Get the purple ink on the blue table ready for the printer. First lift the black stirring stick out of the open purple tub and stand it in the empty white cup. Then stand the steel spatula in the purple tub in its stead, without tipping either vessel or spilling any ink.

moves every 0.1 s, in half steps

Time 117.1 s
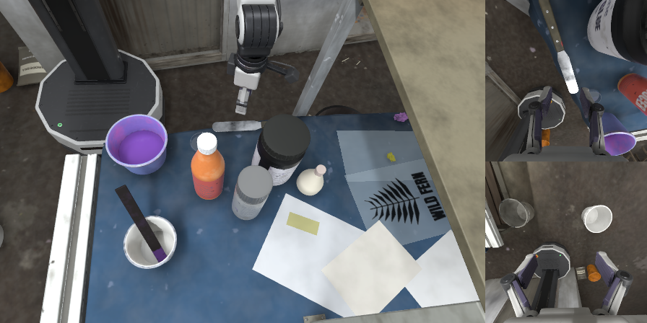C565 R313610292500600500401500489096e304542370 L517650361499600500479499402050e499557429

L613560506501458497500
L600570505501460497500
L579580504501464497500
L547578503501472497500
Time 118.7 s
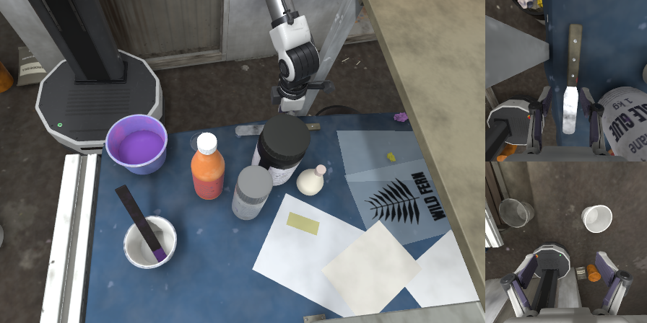C565 R313610292500600500401500489096e304542370 L546669361510599501511500401050e500574416

L537512488501500490500
L519508493
hold
hold
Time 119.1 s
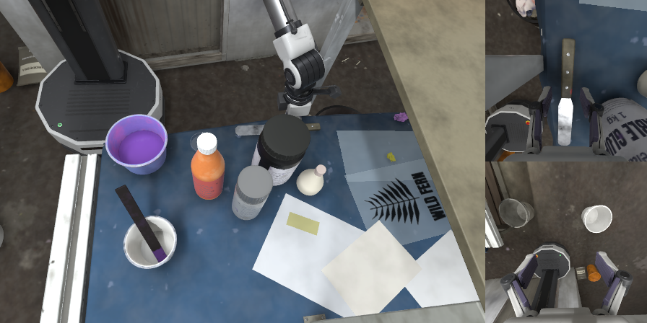C565 R313610292500600500401500489096e304542370 L550671360513599502511500401050e499577412

hold
hold
hold
hold
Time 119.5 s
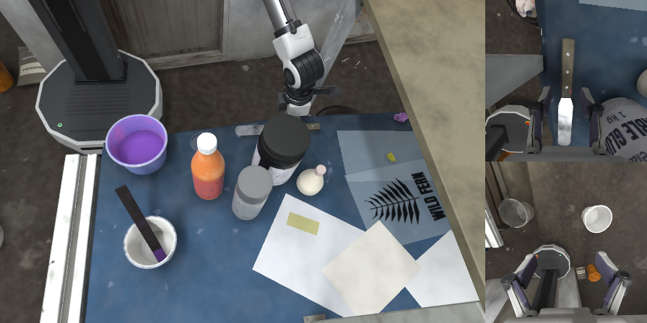C565 R313610292500600500401500489096e304542370 L550671360513599502511500401050e499577412

L496496505
hold
hold
hold
